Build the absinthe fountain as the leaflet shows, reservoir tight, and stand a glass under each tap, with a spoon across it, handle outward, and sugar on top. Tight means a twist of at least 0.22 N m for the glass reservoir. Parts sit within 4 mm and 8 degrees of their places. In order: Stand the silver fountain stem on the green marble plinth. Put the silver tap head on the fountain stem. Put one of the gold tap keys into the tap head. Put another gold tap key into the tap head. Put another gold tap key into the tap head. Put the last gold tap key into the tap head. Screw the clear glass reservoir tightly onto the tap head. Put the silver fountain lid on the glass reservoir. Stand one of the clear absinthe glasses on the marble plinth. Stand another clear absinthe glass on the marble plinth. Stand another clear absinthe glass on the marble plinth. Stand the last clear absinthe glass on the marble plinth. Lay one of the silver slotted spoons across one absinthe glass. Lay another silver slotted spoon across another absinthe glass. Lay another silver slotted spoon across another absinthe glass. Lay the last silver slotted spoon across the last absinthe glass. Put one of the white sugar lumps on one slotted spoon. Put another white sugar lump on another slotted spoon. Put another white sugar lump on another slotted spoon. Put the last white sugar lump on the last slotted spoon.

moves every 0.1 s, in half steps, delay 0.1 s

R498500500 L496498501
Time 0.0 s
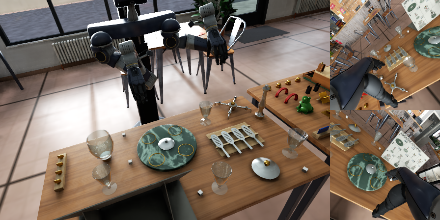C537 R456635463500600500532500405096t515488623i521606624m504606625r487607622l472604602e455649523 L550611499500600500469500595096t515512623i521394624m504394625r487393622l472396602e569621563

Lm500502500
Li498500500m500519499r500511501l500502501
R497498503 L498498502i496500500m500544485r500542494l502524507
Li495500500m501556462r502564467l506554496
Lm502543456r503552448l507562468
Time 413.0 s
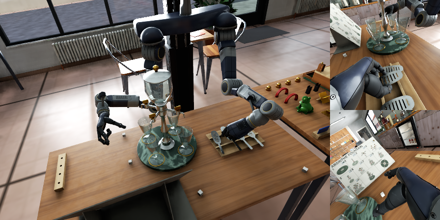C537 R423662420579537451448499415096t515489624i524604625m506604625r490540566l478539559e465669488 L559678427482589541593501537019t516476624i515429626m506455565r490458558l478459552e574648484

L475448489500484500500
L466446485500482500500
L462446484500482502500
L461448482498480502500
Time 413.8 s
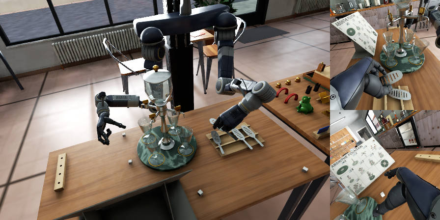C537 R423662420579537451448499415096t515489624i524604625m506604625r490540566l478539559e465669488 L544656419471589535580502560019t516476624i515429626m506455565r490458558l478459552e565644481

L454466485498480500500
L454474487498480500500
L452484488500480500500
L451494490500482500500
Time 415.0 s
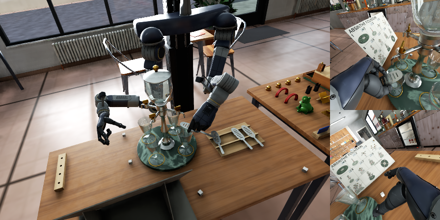C537 R423662420579537451448500415096t515489624i524604625m506604625r490540566l478539559e466669488 L512649411459589520547501588019t516476624i515429626m506455565r490458558l478459552e549646487

L494498501
L498498502
hold
hold
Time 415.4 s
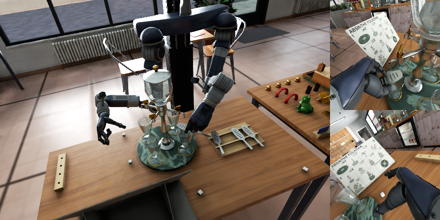C537 R423662420579537451448499415096t515489624i524604625m506604625r490540566l478539559e466669488 L510649410459589518544502590019t516476624i515429626m506455565r490458558l478459552e548646488

L501500504
L499502504500500498500
L495506507499500496500
L491510508499500494500
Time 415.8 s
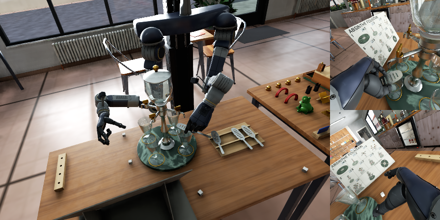C537 R423662420579537451448499415096t515489624i524604625m506604625r490540566l478539559e466669488 L510650410459589518544502590019t516476624i515429626m506455565r490458558l478459552e548647488

L491512508498500492500
L493510508496500493500
L495508505
L497506505500500498500
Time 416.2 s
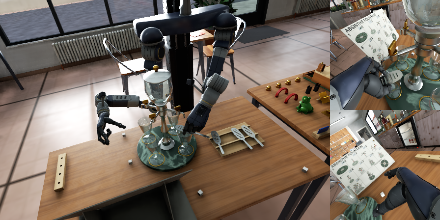C537 R423662420579537451448499415096t515489624i524604625m506604625r490540566l478539559e465669488 L508653411464592517544501590019t516476624i515429626m506455565r490458558l478459552e547648490

hold
hold
hold
Lt500497499i500504499
L500498502t499500500i500501500
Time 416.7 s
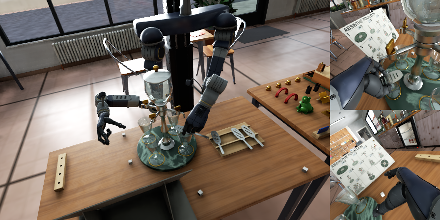C537 R423662420579537451448499415096t515489624i524604625m506604625r490540566l478539559e466669488 L508653412465592517544500590019t516476624i515429626m506455565r490458558l478459552e547648490

Lt500501500i500498500
Lt500502500i500497500
Lt500503500i500496500
hold
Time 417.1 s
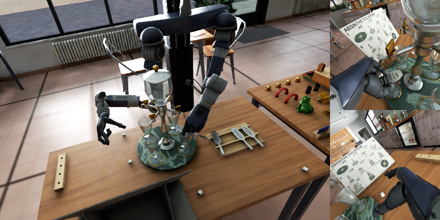C537 R423662420579537451448499415096t515489624i524604625m506604625r490540566l478539559e466669488 L507653412465592517544500590022t515478624i515427626m506455565r490458558l478459552e547648490

Lt500503500
hold
Lt500503500
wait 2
Lt500503500
hold
Lt501503501
hold
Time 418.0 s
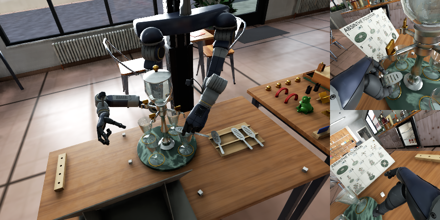C537 R423662420579537451448499415096t515489624i524604625m506604625r490540566l478539559e466669488 L507653412464592517544500590025t515480624i515425626m506455565r490458558l478459552e547648490

L502498502
L504496501
L506490501
L508480500t499501500
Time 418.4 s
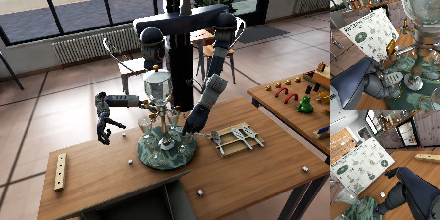C537 R423662420579537451448499415096t515489624i524604625m506604625r490540566l478539559e466669488 L508653411465592517544500590026t516482625i515425626m506455565r490458558l478459552e547648490

L510474498
L512474497t499499500m500501504r500500502l500500502
L510478498i500501500m500500506r500500504
L506484499m500501507r500501503l501502504
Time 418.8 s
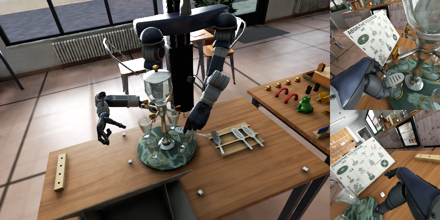C537 R423662420579537451448499415096t515489624i524604625m506604625r490540566l478539559e466669488 L509649411464592517544500590028t516482625i515425626m506456565r490458558l478459553e547646488

L504492501m500500505r500501502l500501503
Lr500500502l500500503
Lm500500502r500500503l500500502
L500498502r500500502
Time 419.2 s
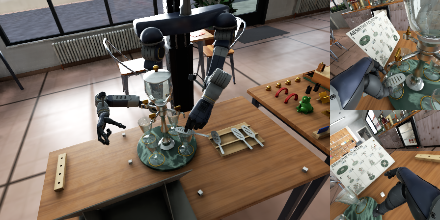C537 R423662420579537451448499415096t515489624i524604625m506604625r490540566l478539559e466669488 L510647410465592517544500590026t516481625i515425626m506457573r490459562l478460557e547645487

Lr500500502
L505498503500502500500r500500502l500500501
L513500503500506500500
L529502504500514502500r500501501
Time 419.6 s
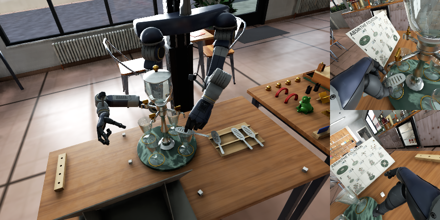C537 R423662420579537451448499415096t515489624i524604625m506604625r490540566l478539559e466669488 L511647410465592517544500590026t515482625i515425626m506457574r490459565l478460558e547645487

L546504506501522504500r500501501l501501501
L557506506503526503500
L560506505503528503500
L561506507503530503500
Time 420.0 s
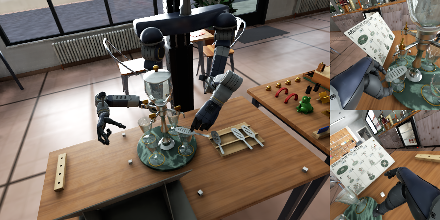C537 R423662420579537451448499415096t515489624i524604625m506604625r490540566l478539559e466669488 L519648411466591523557500582026t515482625i515425626m506457574r490460566l479461560e552644484

L560508512503532503500
L554514515503532503500
L548520514503530503500
L541532518502530502500
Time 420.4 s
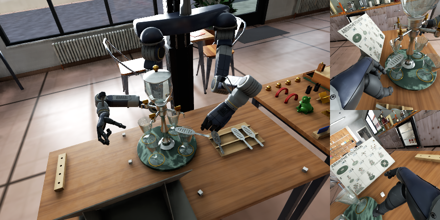C537 R423662420579537451448499415096t515489624i524604625m506604625r490540566l478539559e465669488 L532650413470590532574500567026t515482625i515425626m506457574r490460566l479461560e560641479

L534544523502530500500
L527550529500532500500
L521554530500532500500
L517556531500530500500
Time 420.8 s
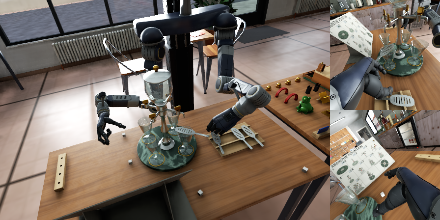C537 R423662420579537451448499415096t515489624i524604625m506604625r490540566l478539559e465669488 L540659418478589540588500548026t515482625i515425626m506457574r490460566l479461560e565641478

L515556532500530500500
L515554530500530500500
L514552528500528500500
L513542524500524500500
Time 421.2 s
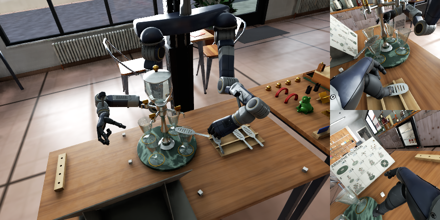C537 R423662420579537451448499415096t515489624i524604625m506604625r490540566l478539559e465669488 L543671424488589544596500526026t515482625i515425626m506457574r490460566l479461560e568643479

L510530518500516500500
L509516512500508500500
L504506507500504500500
hold
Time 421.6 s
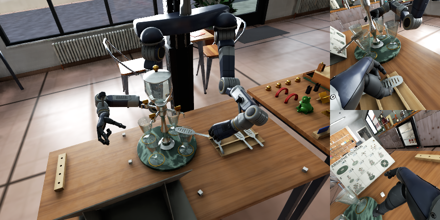C537 R423662420579537451448499415096t515489624i524604625m506604625r490540566l478539559e465669488 L546679428493589545599501514026t515482625i515425626m506457574r490460566l479461560e569643480

hold
hold
L502502500
L502508498
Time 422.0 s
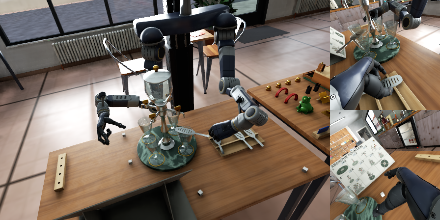C537 R423662420579537451448499415096t515489624i524604625m506604625r490540566l478539559e465669488 L546679428494589545599500513026t515482625i515425626m506457574r490460566l479461560e569643480

L499518494
L498524492
L499526496
L500524500
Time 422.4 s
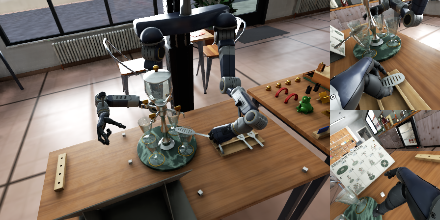C537 R423662420579537451448499415096t515489624i524604625m506604625r490540566l478539559e465669488 L546683427494589546599500513026t515482625i515425626m506457574r490460566l479461560e570642479

L500516502
L502508502
L500504502
L500502502
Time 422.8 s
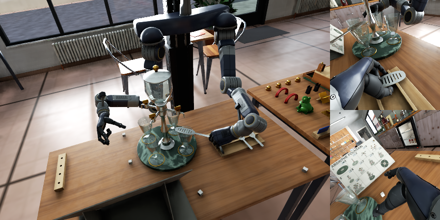C537 R423662420579537451448499415096t515489624i524604625m506604625r490540566l478539559e465669488 L546686426494589545599500513025t516481625i515425626m506457574r490460566l479461560e571642479

Lt498500499
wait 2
L499502506i500499500
L500502508
L500502508
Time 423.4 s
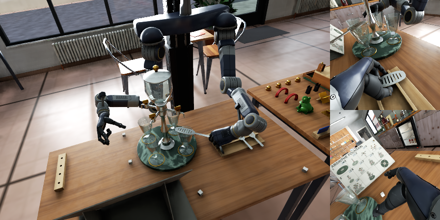C537 R423662420579537451448499415096t515489624i524604625m506604625r490540566l478539559e465669488 L546687426494589545599500513026t515481624i515425626m506457574r490460566l479461560e571642479

hold
L499502506
hold
Lt500497501i500505500
Lt500496501i500506500
Li500506500
